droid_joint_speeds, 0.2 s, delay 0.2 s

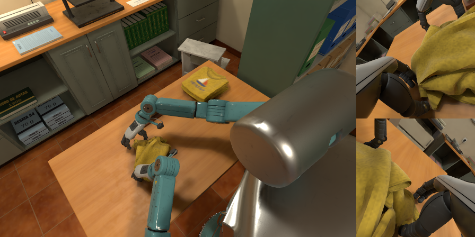R joints 62 6 -39 50 57 -65 -41, 628 -58 23, 1 0 -100, 49 87 0, 64, tips 15 7 124, 21 86 126, 4 86 125. L joints 43 12 -59 104 0 -103 75, 480 56 22, -1 0 -100, -95 -32 1, 44, tips 15 -18 124, 21 -76 125, 4 -77 125. Torso joints 284. Base. Camera 154 256 880, 36 -49 -80, -85 -53 -5

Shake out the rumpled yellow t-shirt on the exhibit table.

[-0.01, -0.01, 0.00, -0.05, 0.00, 0.03, -0.04, 0.33, 0.000, 0.000, 0.000, 0.000, 0.000, 0.000, 0.000, 0.000, 0.000, -0.02, 0.00, -0.01, -0.03, -0.01, 0.03, 0.01, 0.54, 0.000, 0.000, 0.000, 0.000, 0.000, 0.000, 0.000, 0.000, 0.000, 0.000, 0.000, 0.000, 0.00]
